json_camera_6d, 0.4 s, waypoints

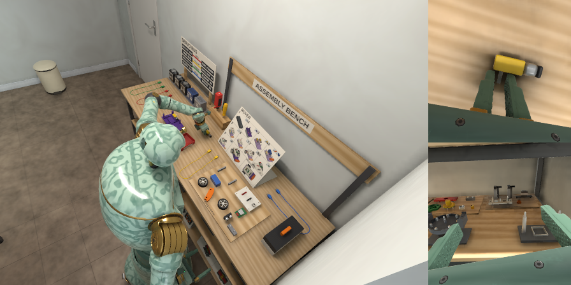R -63 612 1198, 81 -32 49, 58 51 -64, 110. L -71 -74 1627, 16 51 85, 57 66 -50, 16. Base. Camera 2033, 9 -67 -74
{"right": {"position": [-0.063, 0.612, 1.198], "rotation": [0.042, -0.802, -0.595, 0.579, 0.505, -0.640], "gripper": 0.110}, "left": {"position": [-0.071, -0.074, 1.627], "rotation": [0.809, -0.557, 0.185, 0.566, 0.656, -0.499], "gripper": 0.016}, "base": [0.000, 0.000, 0.000]}

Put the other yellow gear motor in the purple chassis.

{"right": {"position": [-0.063, 0.612, 1.198], "rotation": [0.042, -0.802, -0.595, 0.579, 0.505, -0.640], "gripper": 0.110}, "left": {"position": [-0.070, -0.071, 1.629], "rotation": [0.830, -0.370, 0.418, 0.553, 0.644, -0.528], "gripper": 0.016}, "base": [0.000, 0.000, 0.000]}
